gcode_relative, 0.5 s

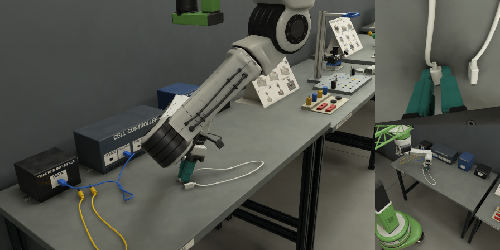R 632 24 16, 15 31 -94, -90 43 0, 15. Base. Camera -76 805 629, 61 -70 -38, -76 -64 -5

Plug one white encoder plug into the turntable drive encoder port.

G91 G1 X7.8 Y-10.4 Z43.0 A-0.1 B0.0 C-2.5 S6.0
